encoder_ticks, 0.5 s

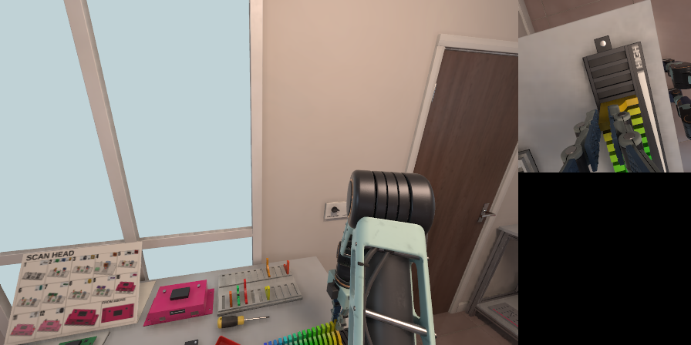R joints 31 30 -3 117 4 33 54, 389 -236 90, 1 0 -100, -100 1 -1, 13. Torso joints 452. Base. Camera 11 117 756, 94 -18 -28, -19 -98 0
2396,2384,2008,3380,2090,2425,2663,13,452,0,0,2048

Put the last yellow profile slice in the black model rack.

2398,2390,2010,3379,2093,2421,2660,8,452,0,0,2048
